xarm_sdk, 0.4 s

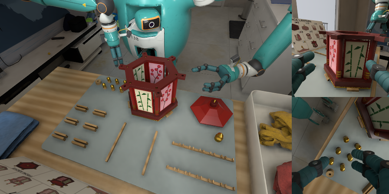R 281 -86 942, -1 0 -100, 81 58 0, 38, tips 0 -28 145, 12 27 147, -12 27 147. L 301 296 935, 50 -86 0, -86 -50 0, 89, tips 0 54 145, 12 -53 146, -12 -53 147. Base. Camera 796 265 1340, -62 -27 -74, -33 94 -7
right.set_servo_cartesian([280.7, -86.0, 941.8, -179.7, -0.2, 125.5])
right.set_gripper_position(255)
right.move_thumb(0.0, -28.0, 145.3)
right.move_index(11.5, 27.0, 146.6)
right.move_middle(-11.5, 27.0, 146.7)
left.set_servo_cartesian([301.4, 296.1, 935.1, 31.1, -89.9, 89.1])
left.set_gripper_position(601)
left.move_thumb(0.0, 53.6, 145.2)
left.move_index(11.5, -52.6, 146.5)
left.move_middle(-11.5, -52.8, 146.8)
base.move(0.0, 0.0, 0.0)

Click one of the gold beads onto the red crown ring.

right.set_servo_cartesian([286.4, -74.2, 866.2, -180.1, 0.0, 135.2])
right.move_thumb(0.0, -27.7, 145.2)
right.move_index(11.5, 27.1, 146.5)
right.move_middle(-11.5, 27.1, 146.7)
left.set_servo_cartesian([301.6, 296.2, 935.1, 24.9, -89.9, 95.3])
left.set_gripper_position(604)
left.move_thumb(0.0, 53.9, 145.2)
left.move_index(11.5, -53.1, 146.3)
left.move_middle(-11.5, -53.4, 146.7)
base.move(0.1, 0.0, 0.0)
